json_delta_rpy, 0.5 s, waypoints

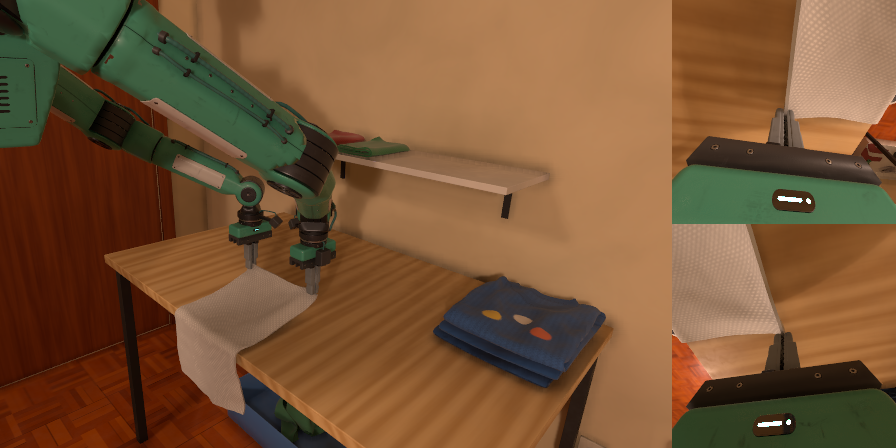R 655 -89 82, 0 0 -100, 100 -1 0, 2. L 639 143 76, -1 1 -100, -100 0 1, 3. Base. Camera -41 -808 584, 69 65 -32, 69 -72 4

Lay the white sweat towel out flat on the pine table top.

{"right": {"position": {"x": -0.5, "y": -0.5, "z": 0.7}, "rotation": {"roll": -0.1, "pitch": -0.1, "yaw": -0.1}, "grip": 0.00}, "left": {"position": {"x": -0.8, "y": 0.4, "z": 0.3}, "rotation": {"roll": 0.1, "pitch": 0.0, "yaw": 0.1}, "grip": 0.00}, "base": {"forward": 31.0, "left": 0.0, "turn_left": 0.0}}
